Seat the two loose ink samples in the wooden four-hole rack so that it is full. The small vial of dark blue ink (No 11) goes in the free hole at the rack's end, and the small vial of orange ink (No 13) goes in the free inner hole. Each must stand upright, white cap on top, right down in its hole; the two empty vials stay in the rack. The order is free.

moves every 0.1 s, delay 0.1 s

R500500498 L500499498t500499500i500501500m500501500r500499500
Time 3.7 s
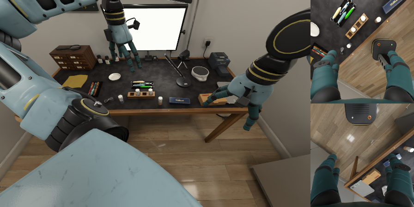C552 R559571299500600500428500570112t519434631i519566631m481566631r481434631e596527233 L469559355500600500572500430112t519566631i519434631m481434631r481566631e409519309

L506504499502502498500t500488500i500512500m500512500r500488500
L514512501504505496500
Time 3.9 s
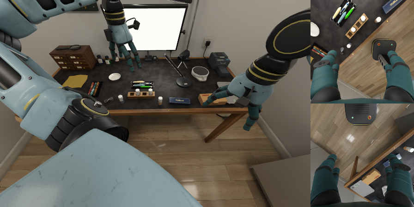C552 R559571299500600500428500570112t519434631i519566631m481566631r481434631e596527233 L469559355500600500572500430112t519565631i519435631m481435631r481565631e409519309

R500499499 L526523502507509493500t500489500i500511500m500511500r500489500
L537533504509513490500t500489500i500511500m500511500r500489500
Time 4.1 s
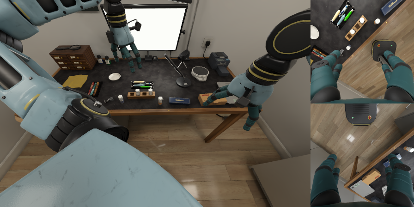C552 R559571299500600500428500570112t519434631i519566631m481566631r481434631e596527233 L471561356502600502570500428095t519555631i519444631m481444631r481556631e409520310

L545540505510515488500t500489500i500511500m500511500r500489500
L548544506510516486500t500489500i500511500m500511500r500489500
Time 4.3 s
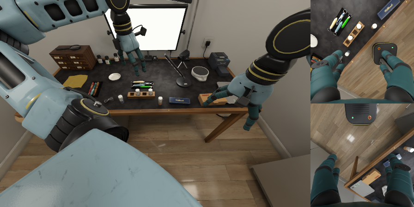C552 R559571299500600500428500570112t519434631i519566631m481566631r481434631e596527233 L477567357508600507564500424084t519549631i519449631m481449631r481551631e409522312

L549546506510517485500t500489500i500511500m500511500r500489500
L548548505510517484500t500489500i500511500m500511500r500489500
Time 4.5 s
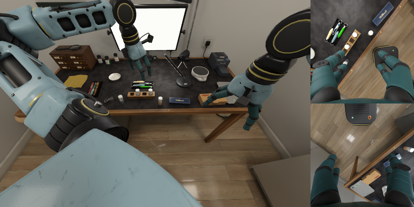C552 R559571299500600500428500570112t519434631i519566631m481566631r481434631e596527233 L485574358515598511557500418071t519543631i519455631m481455631r481545631e409526315

L546550505510517484500t500489500i500511500m500511500r500489500
L544552504509517483500t500494500i500511500m500511500r500489500
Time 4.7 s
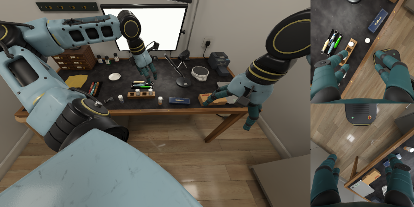C552 R559571299500600500428500570112t519434631i519566631m481566631r481434631e596527233 L493582359524596514549500413058t519536631i519462632m481462632r481538632e410530319

L540554504508517483500t500495500i500505500m500505500r500495500
L535557503507517482500t500496500i500505500m500505500r500495500
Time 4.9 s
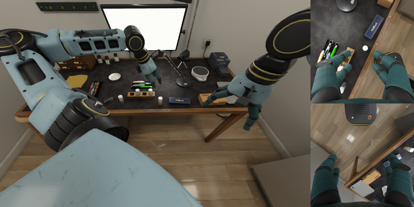C552 R559571299500600500428500570112t519434631i519566631m481566631r481434631e596527233 L500590360534593515541500409048t519532631i519468632m481468632r481532632e411534321

L528555502506515484500t500495499i500506499m500506499r500493499
L520548501506513486500t500487496i500519495m500519495r500481495
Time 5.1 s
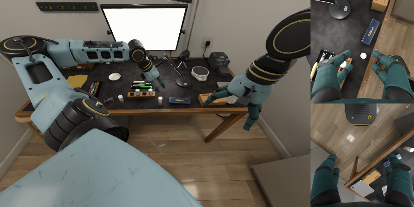C552 R559571299500600500428500570112t519434631i519566631m481566631r481434631e596527233 L506600361544589514532499405044t519529631i519469632m481469632r481531632e412539324

L513538500504509490500t500499500i500502500m500502500r500499500
L507527500t500503501
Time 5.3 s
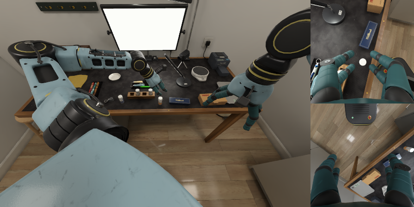C552 R559571299500600500428500570112t519434631i519566631m481566631r481434631e596527233 L509607361551585513525500403028t519522629i519478630m481478630r481521630e412542325

L503519499r500508502
L501512499
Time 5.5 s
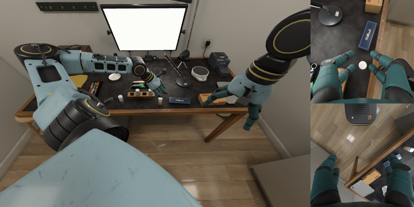C552 R559571299500600500428500570112t519434631i519566631m481566631r481434631e596527233 L511612362554583512523500403035t519526631i519475631m481475631r481526631e413544326

Li500498500m500498500
hold
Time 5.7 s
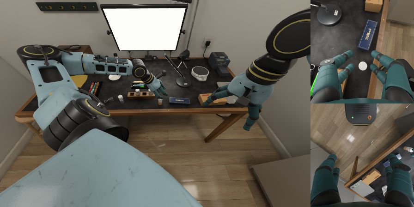C552 R559571299500600500428500570112t519434631i519566631m481566631r481434631e596527233 L511614362555583513522500403039t519528631i519473631m481473631r481528631e413545326

hold
hold
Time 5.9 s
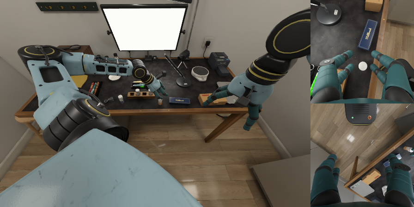C552 R559571299500600500428500570112t519434631i519566631m481566631r481434631e596527233 L511614362555583513523500403040t519528631i519472631m481472631r481528631e413545326

hold
hold
L500499498
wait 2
L500500498
L500507497
L500515495
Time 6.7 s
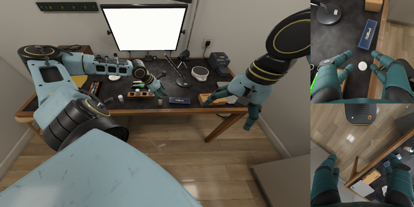C552 R559571299500600500428500570112t519434631i519566631m481566631r481434631e596527233 L511614361555583513523500403040t519528631i519472631m481472631r481528631e413545326

L500519496
L500518497
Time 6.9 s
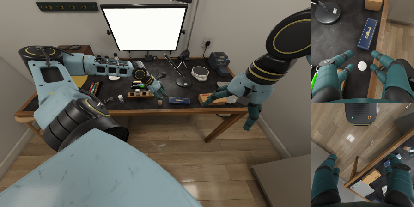C552 R559571299500600500428500570112t519434631i519566631m481566631r481434631e596527233 L511616361555583513523500403040t519528631i519472631m481472631r481528631e413546327

L500514498
L500510498
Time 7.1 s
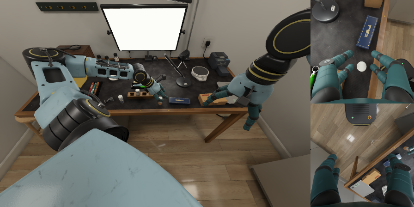C552 R559571299500600500428500570112t519434631i519566631m481566631r481434631e596527233 L511619361555583513522500403040t519528631i519472631m481472631r481528631e414547327

L500505499
hold
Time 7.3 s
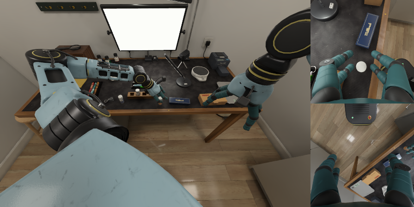C552 R559571299500600500428500570112t519434631i519566631m481566631r481434631e596527233 L511621360555583512522500403040t519528631i519472631m481472631r481528631e414548327

hold
hold
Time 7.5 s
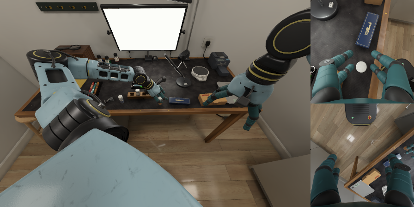C552 R559571299500600500428500570112t519434631i519566631m481566631r481434631e596527233 L511622361555583513523500403040t519528631i519472631m481472631r481528631e414549328

Lt500495500i500505500m500505500r500494500
hold
Lt500495500i500505500m500505500
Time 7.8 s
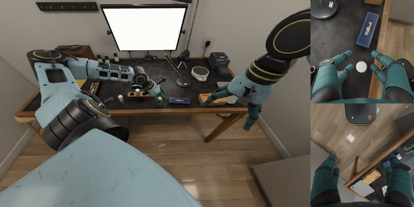C552 R559571299500600500428500570112t519434631i519566631m481566631r481434631e596527233 L511622361555583513523500403038t519527631i519473631m481473631r481527631e414549328

Lt500494500i500505500m500505500r500494500
Lt500495500i500505500m500505500
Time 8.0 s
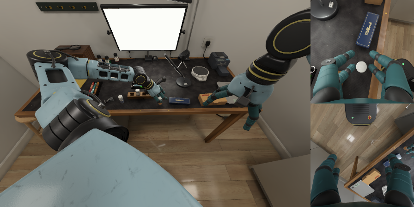C552 R559571299500600500428500570112t519434631i519566631m481566631r481434631e596527233 L511622361555583513523500403031t519523631i519476631m481476631r481523631e414549328

Lt500498499i500502499m500502499r500497499
Lt500496499i500507498m500508498r500492498
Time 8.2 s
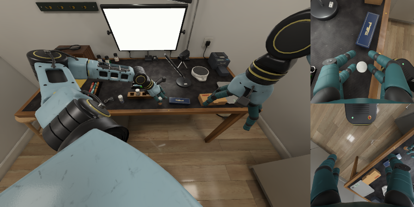C552 R559571299500600500428500570112t519434631i519566631m481566631r481434631e596527233 L511622361555583513523500403025t519520631i519479631m481479631r481520631e414549328

Lt500493497i500512496m500513496r500487495
Lt500491497i500514495m500515495r500485494
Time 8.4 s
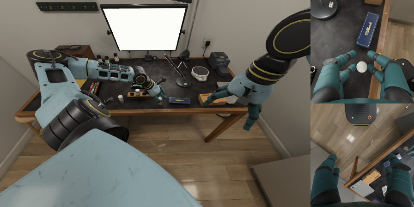C552 R559571299500600500428500570112t519434631i519566631m481566631r481434631e596527233 L511622361555583513523500403022t519519631i519481630m481479631r481519631e414549328

hold
L500497499t500505502i500493503m500502500r500500501
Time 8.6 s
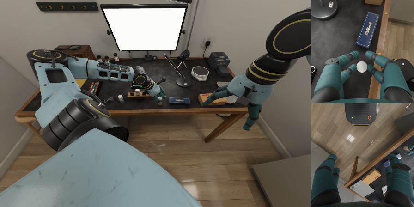C552 R559571299500600500428500570112t519434631i519566631m481566631r481434631e596527233 L511622361555583513523500403008t519513629i519489628m481481631r481518631e414549328

L500488498t500507503
L499476499
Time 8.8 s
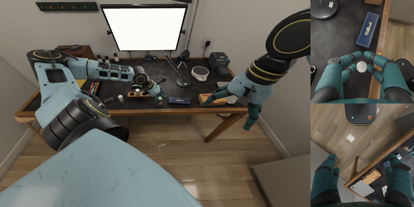C552 R559571299500600500428500570112t519434631i519566631m481566631r481434631e596527233 L511622361555583513523500403003t519512628i519492627m481480631r481518631e414549328

L497459500m500503500
L492447503m500503500r500497499
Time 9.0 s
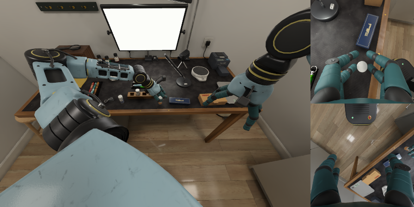C552 R559571299500600499428500570112t519434631i519566631m481566631r481434631e596527233 L511619361555583513523500403017t519517631i519484630m481480631r481520632e414547327

L478449511m500504500
L463459521r500496499
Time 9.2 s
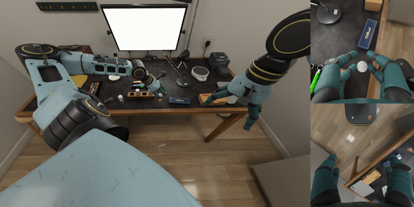C552 R559571299500600499428500570112t519434631i519566631m481566631r481434631e596527233 L510611361555583513523500403019t519518631i519482631m481480631r481520632e413543325

L449475529500500500500r500496499
L443487534500499500500m500504499
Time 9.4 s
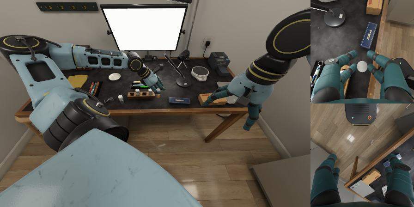C552 R559571299500600500428500570112t519434631i519566631m481566631r481434631e596527233 L505604364554583513523500403019t519518631i519482631m481481632r481520632e410536322

L446495532r500495499
L454500527m500505498
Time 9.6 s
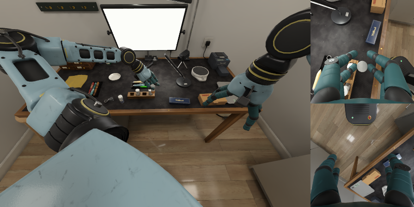C552 R559571299500600500428500570112t519434631i519566631m481566631r481434631e596527233 L496601369554583513523500403020t519518631i519482631m481481632r481520632e408532318

L468505517r500495498
L481508510r500494498
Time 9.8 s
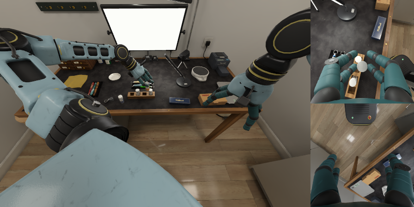C552 R559571299500600500428500570112t519434631i519566631m481566631r481434631e596527233 L488601374555583513523500403020t519518631i519482631m481481632r481520632e407532315

L491509504
L497507501m500505498
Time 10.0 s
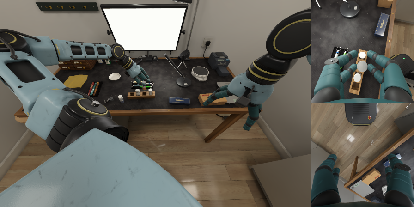C552 R559571299500600500428500570112t519434631i519566631m481566631r481434631e596527233 L484602377555583513523500403020t519518631i519482631m481481632r481520631e407532315

L499505499m500506498r500494498
hold
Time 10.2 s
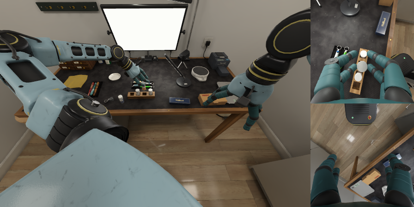C552 R559571299500600500428500570112t519434631i519566631m481566631r481434631e596527233 L484604377555583513523500403020t519518631i519482631m481481631r481519631e406532315

Lr500493498
hold
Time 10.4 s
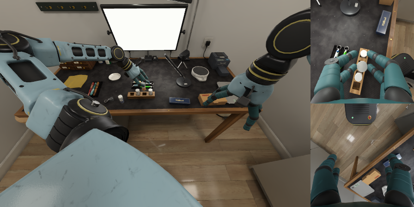C552 R559571299500600500428500570112t519434631i519566631m481566631r481434631e596527233 L484605377554583513523500403020t519518631i519482631m481481631r481519631e407533315

Lm500507498
Lr500493498
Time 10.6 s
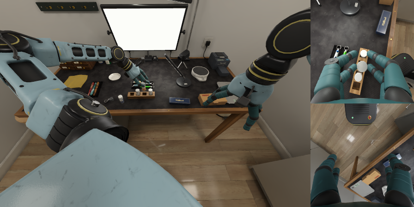C552 R559571299500600500428500570112t519434631i519566631m481566631r481434631e596527233 L484605377554583513523500403020t519518631i519482631m481481631r481519631e407533315

L500502499
L500510500r500492498
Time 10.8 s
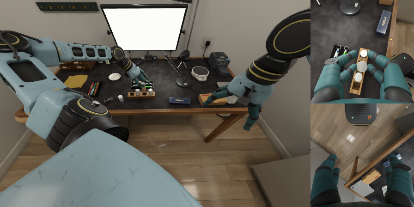C552 R559571299500600500428500570112t519434631i519566631m481566631r481434631e596527233 L484605377554583513523500403020t519518631i519482631m481481631r481519631e407533315

L500518501m500508498
L500525501
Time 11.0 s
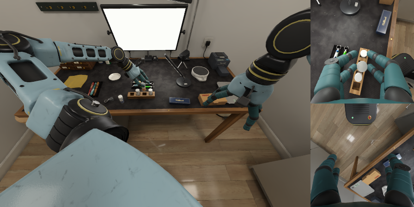C552 R559571299500600500428500570112t519434631i519566631m481566631r481434631e596527233 L484606377554583513523500403020t519518631i519482631m481481631r481519631e407533316

L500526500
L500525499m500508497r500492497
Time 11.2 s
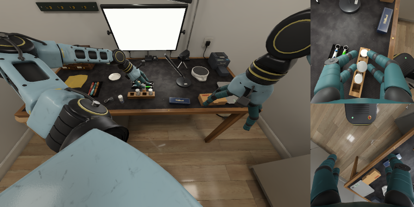C552 R559571299500600500428500570112t519434631i519566631m481566631r481434631e596527233 L484610378554583513523500403020t519518631i519482631m481481631r481519631e407535317

L500521499
L500518498m500509497r500491497
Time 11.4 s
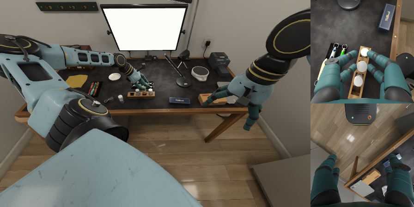C552 R559571299500600500428500570112t519434631i519566631m481566631r481434631e596527233 L484614378554583513523500403020t519518631i519482631m481481631r481519631e408536318

L500514498
L500511498
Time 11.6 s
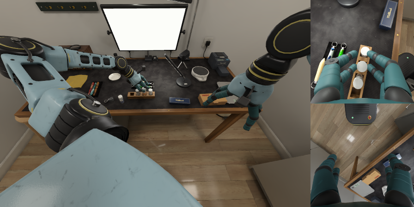C552 R559571299500600500428500570112t519434631i519566631m481566631r481434631e596527233 L484617378554583513523500403020t519518631i519482631m481481631r481519631e408537319

L499507499
hold
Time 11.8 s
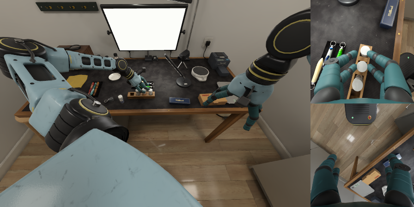C552 R559571299500600500428500570112t519434631i519566631m481566631r481434631e596527233 L484619378554583513523500403020t519518631i519482631m481481631r481519631e408538320

L500501499m500510497
Lr500491497
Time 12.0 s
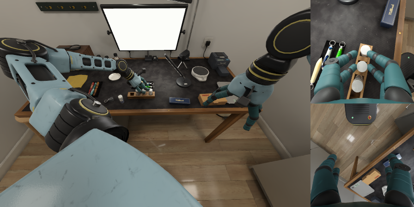C552 R559571299500600500428500570112t519434631i519566631m481566631r481434631e596527233 L484620378554583513523500403020t519518631i519482631m481481631r481519631e408539320

hold
Lr500490497
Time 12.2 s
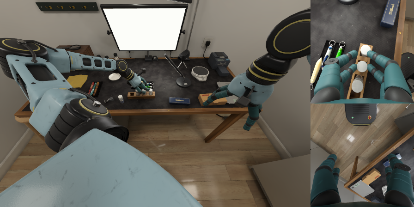C552 R559571299500600500428500570112t519434631i519566631m481566631r481434631e596527233 L484621378554583513523500403020t519518631i519482631m481481631r481519631e409539320

Lt500505500i500495500m500505498r500495498
Lt500510500i500490500m500499498r500502498
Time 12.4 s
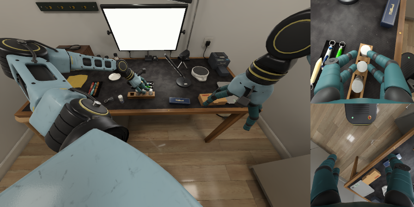C552 R559571299500600500428500570112t519434631i519566631m481566631r481434631e596527233 L484621378554583513523500403020t519518631i519482631m481481631r481519631e409539320

Lm500497498r500504498
Lm500496499r500505499
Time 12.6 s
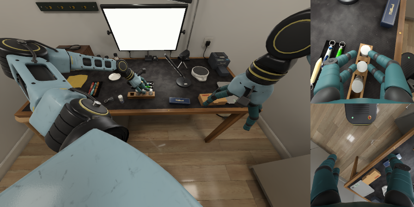C552 R559571299500600500428500570112t519434631i519566631m481566631r481434631e596527233 L484621378554583513523500403028t519522631i519478631m481480631r481520631e409539320

Lm500495500r500505500
Lm500494501r500505501
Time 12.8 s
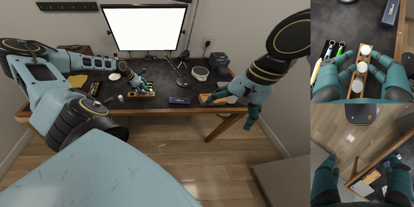C552 R559571299500600500428500570112t519434631i519566631m481566631r481434631e596527233 L484621378554583513523500403038t519527631i519473631m481478630r481522630e409539320

Lr500504501
Lr500503501
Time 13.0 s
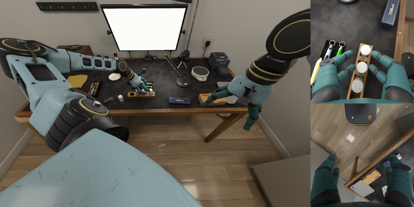C552 R559571299500600500428500570112t519434631i519566631m481566631r481434631e596527233 L484621378554583513523500403039t519528631i519472631m481476630r481525630e409539320

Lm500498501
hold
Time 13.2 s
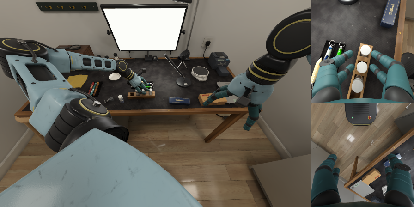C552 R559571299500600500428500570112t519434631i519566631m481566631r481434631e596527233 L484621378554583513523500403039t519528631i519472631m481473630r481527631e409539320

hold
L500486498
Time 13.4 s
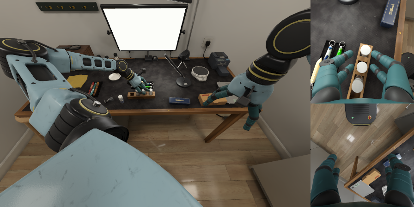C552 R559571299500600500428500570112t519434631i519566631m481566631r481434631e596527233 L484621378554583513523500403039t519528631i519472631m481472631r481527631e409539320

L497474497
L483466492
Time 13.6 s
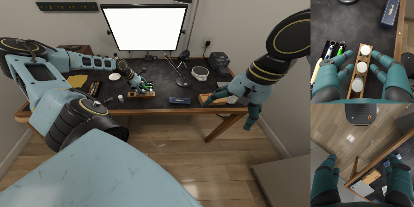C552 R559571299500600499428500570112t519434631i519566631m481566631r481434631e596527233 L484619378554583513523500403039t519528631i519472631m481472631r481527631e408538320

L466467486
L450476481500501500500
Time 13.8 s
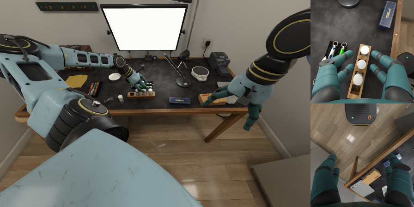C552 R559571299500600499428500570112t519434631i519566631m481566631r481434631e596527233 L481613377554583514524500403039t519528631i519472631m481472631r481528631e407535317

L440487477
L434496475
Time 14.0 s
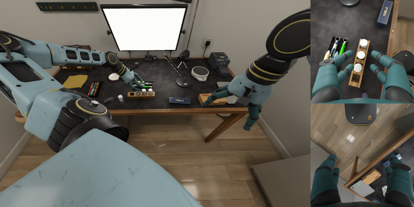C552 R559571299500600500428500570112t519434631i519566631m481566631r481434631e596527233 L473610374554583514523501403039t519528631i519472631m481472631r481528631e404531311

L433500475
L440502477
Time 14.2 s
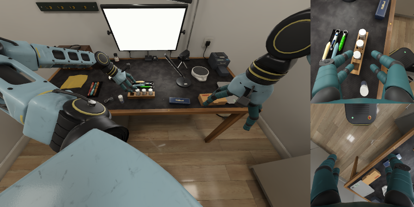C552 R559571299500600500428500570112t519434631i519566631m481566631r481434631e596527233 L462609370554583513523501403039t519528631i519472631m481472631r481528631e402528304

L451504480
L467507486
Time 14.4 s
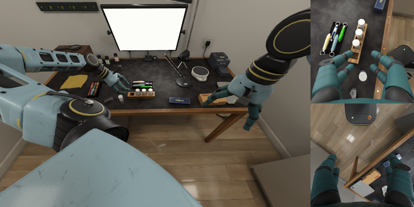C552 R559571299500600500428500570112t519434631i519566631m481566631r481434631e596527233 L453609367555583513523501403039t519528631i519472631m481472631r481528631e399528298

L481510492
L492511496
